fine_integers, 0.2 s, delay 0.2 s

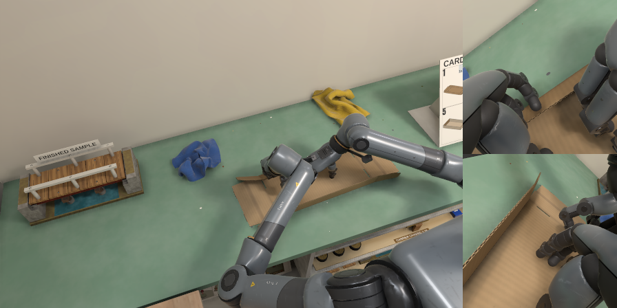R 517 -3 16, 2 2 -100, 8 100 2, 89, tips 17 -6 123, 28 99 125, 6 99 125, -17 99 121. L 563 115 27, -16 -5 -99, -99 4 15, 30, tips 17 -15 108, 27 -78 109, 6 -44 75, -13 -40 66. Camera -50 464 1027, 60 -19 -77, -38 -92 -7
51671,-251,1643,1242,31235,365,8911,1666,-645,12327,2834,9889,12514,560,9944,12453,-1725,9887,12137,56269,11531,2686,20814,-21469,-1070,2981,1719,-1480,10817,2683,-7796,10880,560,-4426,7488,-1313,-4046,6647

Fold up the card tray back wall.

51918,-541,-375,1198,31389,330,7393,1369,494,12475,2836,9881,12517,560,9492,12640,-1698,9852,12099,57208,11439,2607,20659,-21403,-1423,2757,1701,-1413,10890,2685,-7402,11043,560,-4363,7573,-1331,-4050,6593
